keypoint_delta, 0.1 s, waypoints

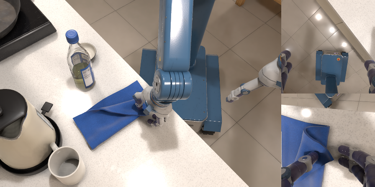R 34 739 366, -20 96 18, 73 27 -63, 35, tips 0 -26 146, 12 26 147, -12 26 147. L 309 577 321, 0 100 0, -100 0 8, 126, tips 0 75 145, 12 -74 147, -12 -74 147. Camera 765, 2 86 50, 100 -2 0

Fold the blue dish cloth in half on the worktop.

R500500498502499500494497507t500506500i500495500m500495500 L500500499499500501499500500
